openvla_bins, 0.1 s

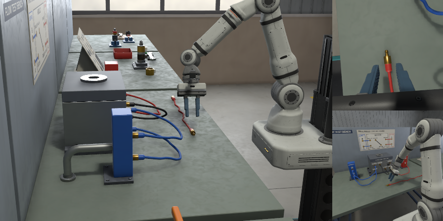R 104 13 1732, 3 99 -12, -99 2 -11, 30. Camera 630, 1 -95 -31

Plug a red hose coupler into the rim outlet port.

128 131 129 128 127 128 71
